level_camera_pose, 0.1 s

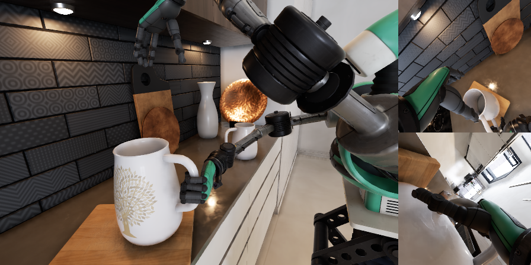R -85 277 416, -96 -5 -28, 26 25 -93, 8, tips 122 16 48, 24 40 62, 6 38 65, -8 31 53, -27 25 58. L -91 -41 553, 0 100 0, 85 0 -52, 96, tips 15 12 123, 21 -106 124, 4 -106 125, -13 -107 122, -28 -104 102. Camera 467, -1 28 96, 100 4 0
R479569354404495472526525407008t500500500i500500500m500500500r500500500l500500500 L477490388500600500585500448096t500500500i500500500m500500500r500500500l500500500

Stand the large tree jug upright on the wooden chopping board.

R479569354404492472525529408010i500500499m499503496r499502500l497502494 L478489388500600500585500448096
